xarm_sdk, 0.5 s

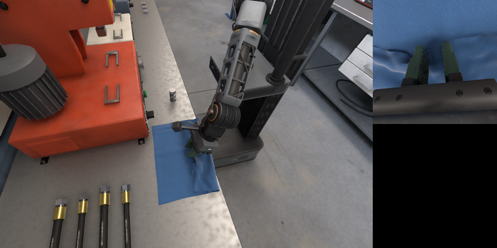R 430 445 26, 44 -1 -90, -3 -100 0, 24. Camera 525 728 578, -15 -58 -80, -97 24 1
arm.set_servo_cartesian([429.8, 444.8, 26.5, 180.0, -26.2, -1.8])
arm.set_gripper_position(219)

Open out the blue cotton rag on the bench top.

arm.set_servo_cartesian([429.7, 445.1, 22.5, 180.0, -26.2, -1.8])
